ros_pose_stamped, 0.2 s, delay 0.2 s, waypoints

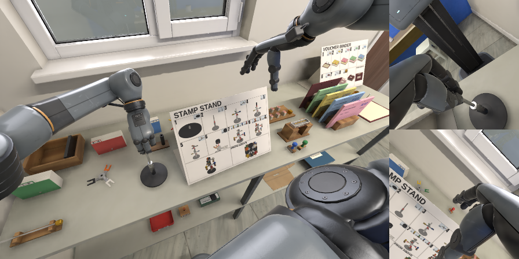R 421 -436 377, 0 0 -100, 100 0 0, 96, tips 17 -13 122, 29 106 124, 6 107 125, -18 107 121. L 501 -59 176, -1 -1 -100, 100 -8 -1, 0, tips 19 -40 124, 24 -52 125, 6 -50 124, -13 -42 57. Base. Camera 121 -41 621, 61 -34 -72, -49 -87 0
right_pose: {position: {x: 0.4214, y: -0.4362, z: 0.3774}, orientation: {x: -0.707, y: -0.707, z: 0.001, w: 0.000}}
right_gripper: {position: 0.0960}
right_thumb: {thumb_x: 0.0168, thumb_y: -0.0126, thumb_z: 0.1220}
right_index: {index_x: 0.0291, index_y: 0.1059, index_z: 0.1235}
right_middle: {middle_x: 0.0056, middle_y: 0.1069, middle_z: 0.1246}
right_ring: {ring_x: -0.0180, ring_y: 0.1068, ring_z: 0.1211}
left_pose: {position: {x: 0.5007, y: -0.0588, z: 0.1763}, orientation: {x: 0.735, y: 0.678, z: -0.007, w: 0.002}}
left_gripper: {position: 0.0000}
left_thumb: {thumb_x: 0.0188, thumb_y: -0.0399, thumb_z: 0.1236}
left_index: {index_x: 0.0239, index_y: -0.0524, index_z: 0.1248}
left_middle: {middle_x: 0.0056, middle_y: -0.0498, middle_z: 0.1243}
left_ring: {ring_x: -0.0135, ring_y: -0.0422, ring_z: 0.0568}
base: {forward: 0.0000, left: 0.0000, turn_left: 0.000}

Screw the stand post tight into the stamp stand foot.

right_pose: {position: {x: 0.4209, y: -0.4363, z: 0.3777}, orientation: {x: -0.707, y: -0.707, z: 0.000, w: 0.000}}
left_pose: {position: {x: 0.5001, y: -0.0600, z: 0.1764}, orientation: {x: 0.876, y: 0.483, z: -0.002, w: 0.002}}
left_gripper: {position: 0.0004}
left_thumb: {thumb_x: 0.0174, thumb_y: -0.0465, thumb_z: 0.1215}
left_index: {index_x: 0.0240, index_y: -0.0487, index_z: 0.1236}
left_middle: {middle_x: 0.0056, middle_y: -0.0471, middle_z: 0.1229}
left_ring: {ring_x: -0.0134, ring_y: -0.0422, ring_z: 0.0567}
base: {forward: 0.0000, left: -0.0001, turn_left: 0.000}
